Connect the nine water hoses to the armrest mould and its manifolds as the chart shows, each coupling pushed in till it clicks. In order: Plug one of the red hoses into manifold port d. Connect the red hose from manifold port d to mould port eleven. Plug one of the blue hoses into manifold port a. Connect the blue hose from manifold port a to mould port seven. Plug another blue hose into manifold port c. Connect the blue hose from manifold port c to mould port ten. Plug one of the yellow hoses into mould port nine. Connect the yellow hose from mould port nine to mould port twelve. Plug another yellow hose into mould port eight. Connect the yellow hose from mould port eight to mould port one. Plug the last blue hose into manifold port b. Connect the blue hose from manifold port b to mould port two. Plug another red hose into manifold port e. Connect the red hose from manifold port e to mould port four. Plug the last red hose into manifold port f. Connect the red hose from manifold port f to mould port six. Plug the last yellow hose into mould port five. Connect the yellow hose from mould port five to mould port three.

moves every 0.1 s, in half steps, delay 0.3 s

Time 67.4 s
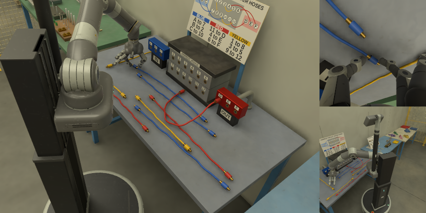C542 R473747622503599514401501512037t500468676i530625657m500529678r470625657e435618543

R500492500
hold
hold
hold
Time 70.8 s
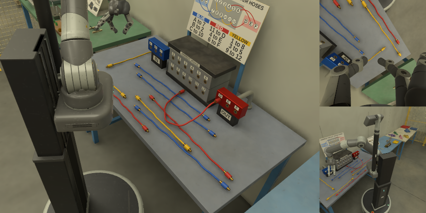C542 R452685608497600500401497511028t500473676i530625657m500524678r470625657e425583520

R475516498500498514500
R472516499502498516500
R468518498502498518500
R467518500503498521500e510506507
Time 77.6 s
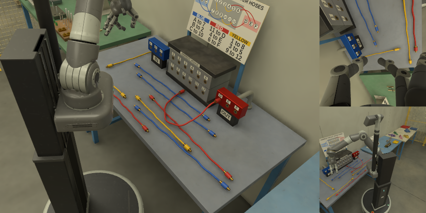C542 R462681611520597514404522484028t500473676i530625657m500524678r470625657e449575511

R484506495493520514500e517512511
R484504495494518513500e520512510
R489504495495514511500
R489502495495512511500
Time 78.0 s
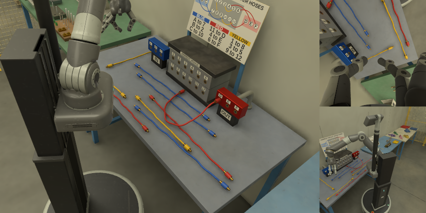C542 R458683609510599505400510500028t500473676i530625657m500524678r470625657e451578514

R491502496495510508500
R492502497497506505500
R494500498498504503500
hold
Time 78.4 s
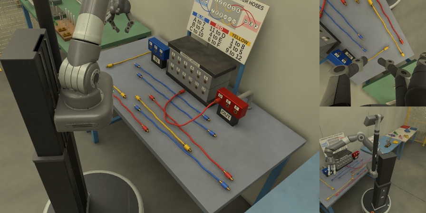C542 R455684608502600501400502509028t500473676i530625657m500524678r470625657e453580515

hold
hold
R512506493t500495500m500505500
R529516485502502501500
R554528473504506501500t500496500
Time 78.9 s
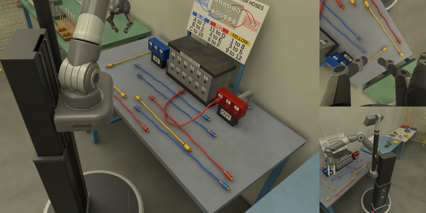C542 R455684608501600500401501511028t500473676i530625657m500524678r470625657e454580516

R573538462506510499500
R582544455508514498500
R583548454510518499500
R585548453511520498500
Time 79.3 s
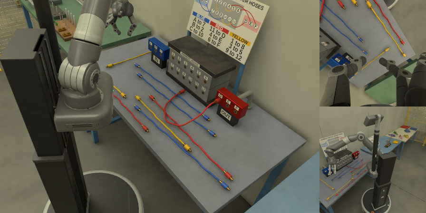C542 R463688604501600502401501514037t500469676i530625657m500529678r470625657e458578512

R585548453512522496500
R585544453512522496500
R588542452513522494500
R589538451513522494500
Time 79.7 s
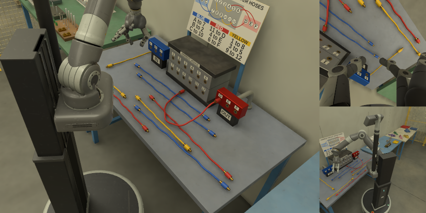C542 R482699594503600509404501528038t500469676i530625657m500529678r470625657e465576506

R589534451513524494500
R589528451514524493500
R590526449513524492500
R592530450511522490500
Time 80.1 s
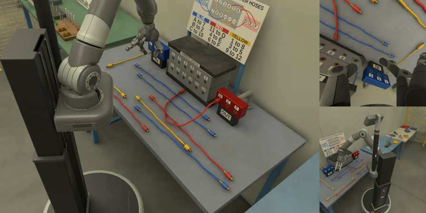C542 R501708584509598517410500544038t500469676i530625657m500529678r470625657e471575502

R588536452510522492500
R583548456510522492500
R578560458508520491500
R567572463508516491500
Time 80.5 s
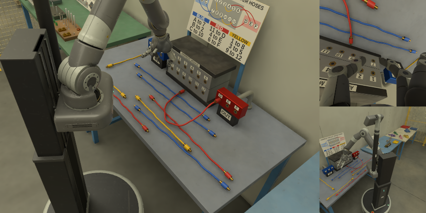C542 R522715573518595524420501560038t500469676i530625657m500529678r470625657e477576499

R558578469507514493500
R540576478504512493500
R522568488503506495500
R507548497
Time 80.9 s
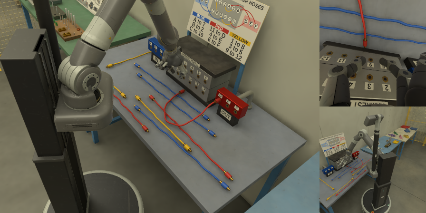C542 R538729565527593527429500571038t500469676i530625657m500529678r470625657e484585505

R501530498
R500512500
hold
hold
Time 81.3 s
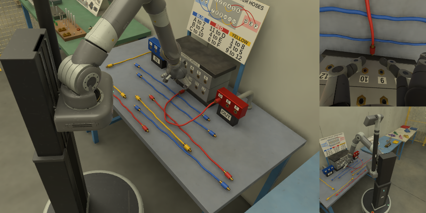C542 R543742563530591527433500574038t500469676i530625657m500529678r470625657e487593511

hold
R497504498496502502500t500505500m500497501
R495508497493502507500m500496501
R495510497490500512500t500501500m500499500
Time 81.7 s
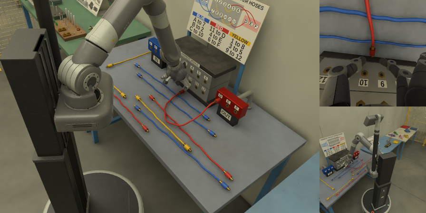C542 R543743563530591527432501574038t500469676i530625657m500529678r470625657e487593511

R497510493486500515500t500506498i500499501m500491497r500498502
R496510495485500516500t500501500i500500499m500498500r500501500e527518491
R495512497484500518500e525522495
R497514498485500516500m500502501
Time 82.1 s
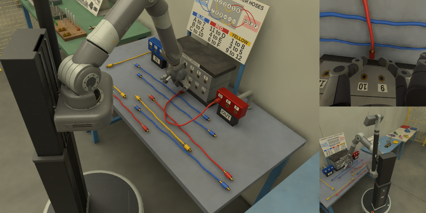C542 R542745561523595520433501574030t500472676i530625657m500525678r470624657e490595510

R498516499486500515500i500503497
R499522497491500511500i500503497
R499526497i500503497
R498522499499500502500
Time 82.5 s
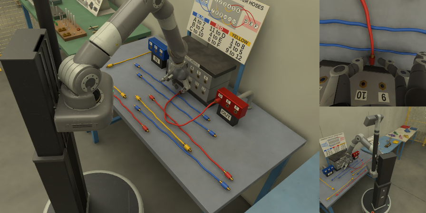C542 R541748561512599508433502574028t500473676i530620661m500524678r470624658e495600510

R500512500i500503497
R500506500i500506495
hold
Ri500507493
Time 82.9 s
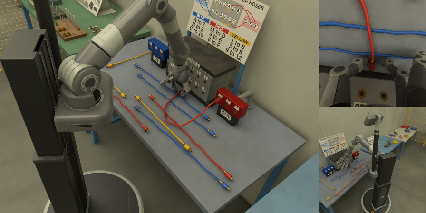C542 R541752560509599506433502574028t500473676i530618663m500524678r470624658e497604511

Ri500503497
Rt500504500m500497500r500501499
R498502499498500499500t500505500m500496500
R497504498497500498500t500505500
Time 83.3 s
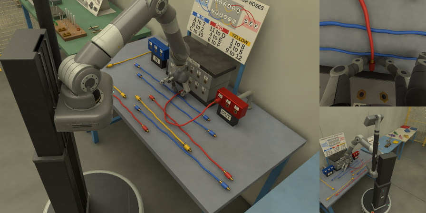C542 R541752560509599506433502574028t500473676i530622659m500524678r470624658e497604510

R496504499496500495500t500505500m500496500
R498504499494500494500t500505500m500496501
R499506497494500494500t500505500
R501506498494500494500t500505500m500497501
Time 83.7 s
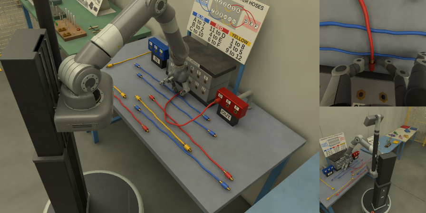C542 R540752561511599505432504574019t500478676i530622660m500520677r470623658e495604512

Rt500505500m500496501
Rt500505500
Rt500501499m500501500
Rt500510495i500501499m500486494r500499500
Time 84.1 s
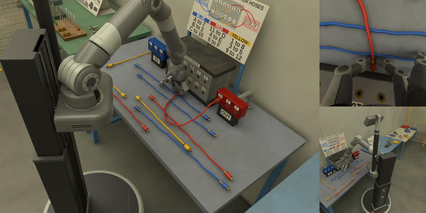C542 R540752561514599502433508573010t500483676i530622660m500516677r470623658e492604516

Rt500520490i500498502m500471485r500496503
R501506496t500526486i500494505m500461478r500493506
Ri500492506m500463479r500494505
Ri500492506r500495504
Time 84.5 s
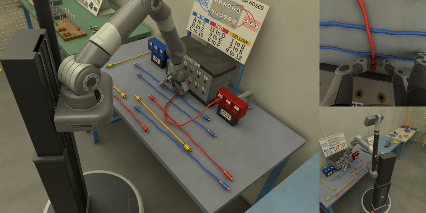C542 R540753561514599502433509573005t500486675i530620661m500514676r470619662e492604516

R501502496499500502500i500494505r500495503
R497490493504502505500i500493505r500496503
R494472491509502508500i500495503r500497502
R488448485507500507500r500495503
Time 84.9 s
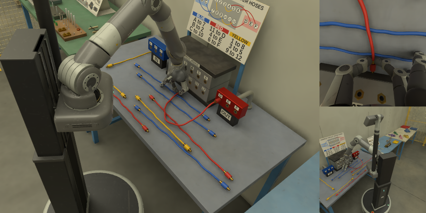C542 R540753560514599502433508573004t500486675i530613667m500514676r470611668e492604515

R481432478504500505500r500498501
R485426464505504503500r500498501
R495426449508506505500r500497502
R510434437511502509500e510444416
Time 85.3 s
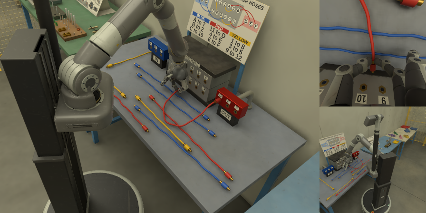C542 R537743557510599506433502574004t500486675i530603674m500514676r470606671e494595507

R519446434511496512500
R528486446511504512500r500499500
R537528462508516510500
R540544490505514508500
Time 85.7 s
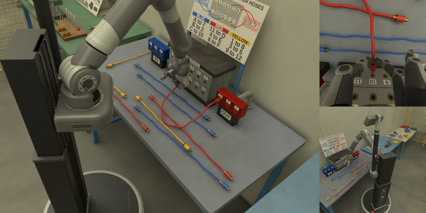C542 R538728545505599514434493575004t500486675i530602674m500514676r470603673e495583489

R538534515r500497501
R528520519
R518512512i500506496r500495502
Rr500495502
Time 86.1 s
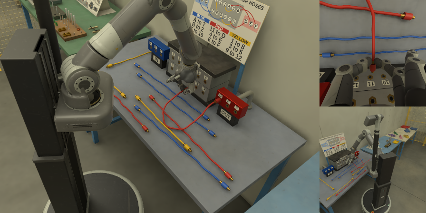C542 R546735542500598518441486579004t500486675i530602674m500514676r470602673e504590485

hold
R500500500
R500500500
hold
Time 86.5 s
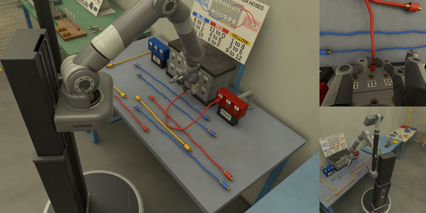C542 R549737544501598517441486579004t500486675i530602674m500514676r470596676e505592486

hold
R502500501
R506500502501502498500
R508500503501504498500
R508498505501504498500
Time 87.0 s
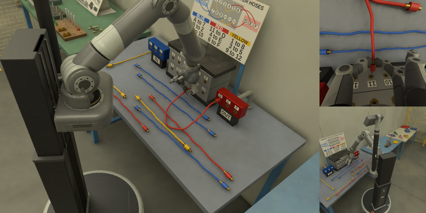C542 R549737544501598518441486579004t500486675i530602674m500514676r470596676e506592486

R510498507501504498500
R511500505502502497500
R509500504502502497500
R508500505
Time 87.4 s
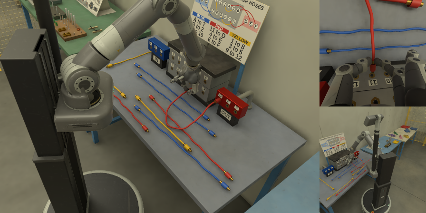C542 R550737545502598518442486581004t500486675i530602674m500514676r470595676e506592487

R507500507
R508500505501498498500
R508498505502496497500
R508498505503494495500
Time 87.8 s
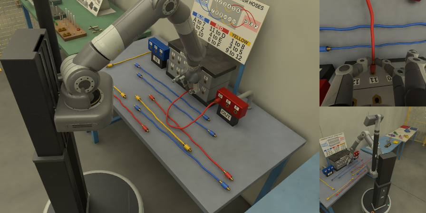C542 R553737546504598519443486581004t500486675i530602674m500514676r470595676e506593487

R509498508503494495500
R511498509503494495500
R514496511503496495500
R514498511
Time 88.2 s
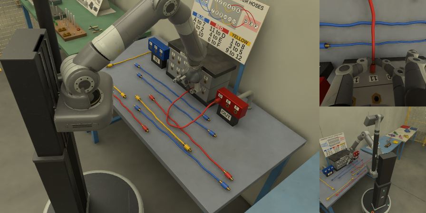C542 R554737547506598521440487579004t500486675i530602674m500514676r470595676e507594487

R516496513
R518496516
R521496519504498498500
R523496520
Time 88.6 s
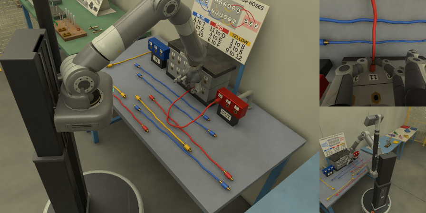C542 R555737548507597522439487578004t500486675i530602674m500513676r470595676e507594487

R522496517
R525496521
R502502504500500500500
R501500503501500498500
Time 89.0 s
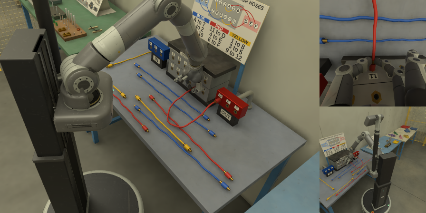C542 R556737549506597522439486578004t500486675i530602674m500514676r470595676e508595487

R502500504
hold
hold
hold
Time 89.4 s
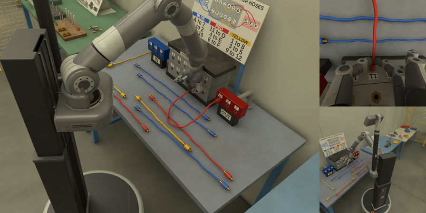C542 R556737549506597522439486578004t500486675i530603674m500514676r470595676e508595486

R500496500502498497500
R498496499
R496498499
R497498501500500500500
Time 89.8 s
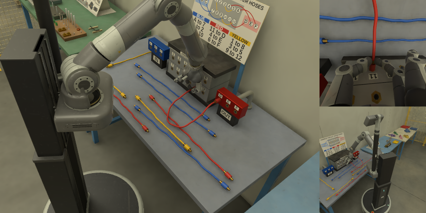C542 R556737548507597523438486577004t500486675i530602674m500513676r470595676e507594486

hold
hold
R497496498t500522489i500507496m500467482r500502499
Rt500509495i500507495m500483492r500513493
R496494499t500493500i500515489m500503500r500517491
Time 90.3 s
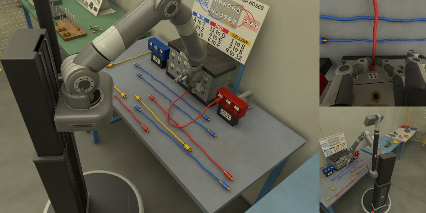C542 R556737548507597523438486578004t500486675i530602674m500513676r470595676e507594486

R494492498t500488501i500520484m500511502r500522486
R493484493t500487501i500520485m500513502r500518487
R488474490500498500500m500510502r500512490
R473452494497490501500t500496500i500507493m500504500
